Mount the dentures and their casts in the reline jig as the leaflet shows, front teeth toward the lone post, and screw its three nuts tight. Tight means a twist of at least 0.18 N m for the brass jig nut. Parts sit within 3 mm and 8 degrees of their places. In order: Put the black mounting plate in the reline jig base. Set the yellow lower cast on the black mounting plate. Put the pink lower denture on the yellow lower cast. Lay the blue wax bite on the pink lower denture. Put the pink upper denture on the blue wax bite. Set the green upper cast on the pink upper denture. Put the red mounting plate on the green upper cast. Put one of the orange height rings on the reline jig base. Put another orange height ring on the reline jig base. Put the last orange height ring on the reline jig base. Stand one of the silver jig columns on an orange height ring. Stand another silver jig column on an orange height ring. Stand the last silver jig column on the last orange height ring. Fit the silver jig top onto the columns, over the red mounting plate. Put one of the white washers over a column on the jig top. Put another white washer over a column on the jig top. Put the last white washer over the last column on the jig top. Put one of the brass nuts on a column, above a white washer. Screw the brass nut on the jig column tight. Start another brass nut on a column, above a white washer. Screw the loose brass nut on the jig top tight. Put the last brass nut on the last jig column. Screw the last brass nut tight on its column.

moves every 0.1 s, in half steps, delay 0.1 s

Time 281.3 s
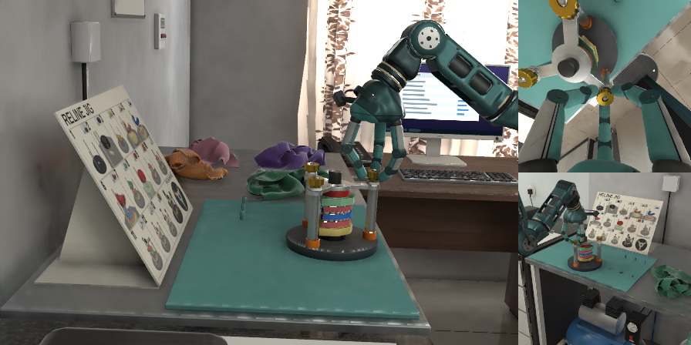C513 R553560523499600500598500519025t500480652i518510652m481511652e628535523

R502504500500462500500t500492500i508504500m492504500
R500500500500432500500t500491500m492505500
R498498500500418500500i506504500
R500500500500416500500
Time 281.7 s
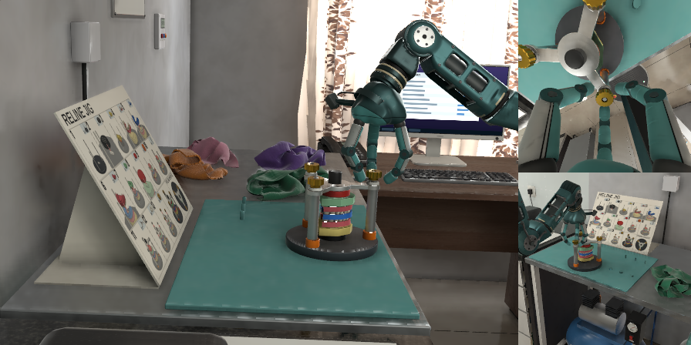C513 R553561523499600501586500551041t500471652i525514652m475515652e627535524

R500500502500416498500
R502500504498422498500
R518498514498452500500
R530498526500484500500
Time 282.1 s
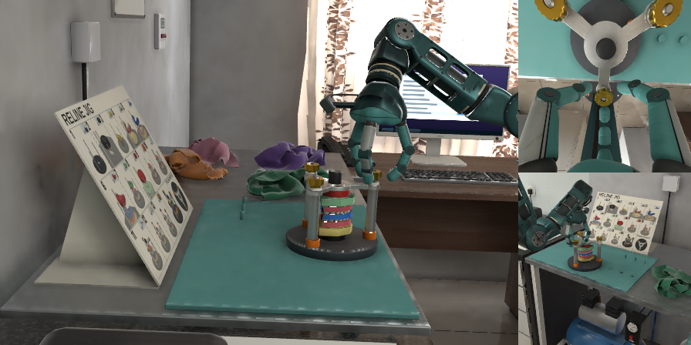C513 R554561523500600500544500590045t500469652i527515652m473516652e620533527

R516500520
R490500510t500502500
R478502514
R472502518t500505499
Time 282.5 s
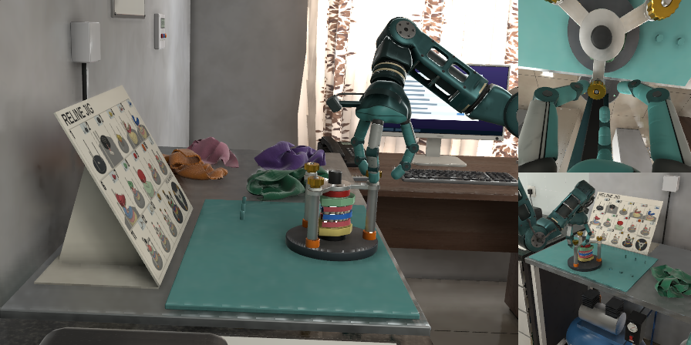C513 R556561526500600500541500591048t500465653i527515652m473516652e621533528

R464502505t500506499
R458500485t500507498
R478500472500500500500t500503499
R500500470t500499500
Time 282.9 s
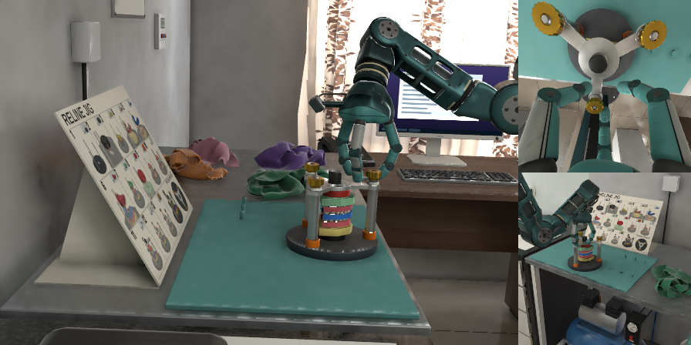C513 R548561526500600500541500591045t500470652i527515652m472516652e615531529

R503500466
R499500466t500498501m504498500
R515500468m506497499
R534500475
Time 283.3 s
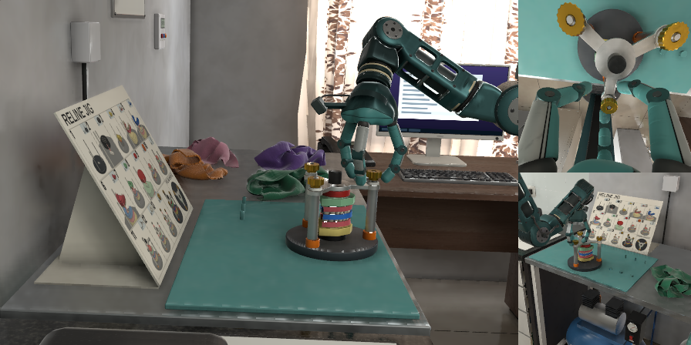C513 R550561519500600500541500591048t500469652i527515652m470518653e615531527

R536500495
R526498514m500500499
R528500518i498499500m499501500
R528502516
